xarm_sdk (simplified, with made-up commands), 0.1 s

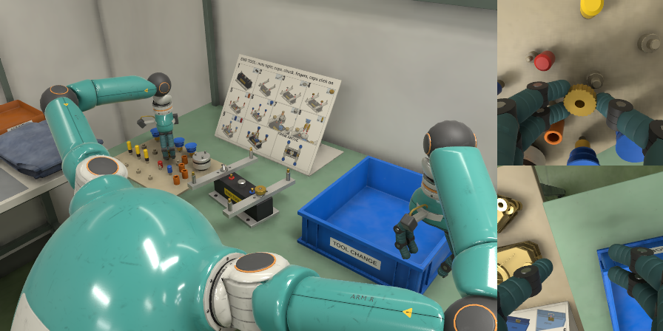R 368 -380 183, 0 0 -100, 15 99 0, 51, tips 0 -34 145, 12 34 147, -12 34 147. L 465 517 32, 1 0 -100, 61 79 1, 21, tips 0 21 145, 12 -17 146, -12 -16 146. Camera -286 -602 774, 60 61 -52, 69 -72 -4
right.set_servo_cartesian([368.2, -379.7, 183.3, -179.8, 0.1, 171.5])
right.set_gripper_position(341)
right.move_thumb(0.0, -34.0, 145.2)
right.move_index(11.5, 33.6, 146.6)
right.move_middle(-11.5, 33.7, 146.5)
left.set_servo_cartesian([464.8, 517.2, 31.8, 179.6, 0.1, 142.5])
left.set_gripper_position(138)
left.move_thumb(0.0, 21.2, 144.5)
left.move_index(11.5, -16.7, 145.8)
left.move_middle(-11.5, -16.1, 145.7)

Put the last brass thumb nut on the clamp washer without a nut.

right.set_servo_cartesian([368.2, -379.8, 183.2, -179.8, 0.1, 171.5])
right.move_thumb(0.0, -34.0, 145.0)
right.move_index(11.5, 33.7, 146.5)
right.move_middle(-11.5, 34.1, 146.4)
left.set_servo_cartesian([466.2, 487.3, 52.7, 180.1, -0.1, 143.5])
left.set_gripper_position(40)
left.move_thumb(0.0, 12.2, 141.5)
left.move_index(11.5, -8.7, 143.8)
left.move_middle(-11.5, -8.1, 143.7)
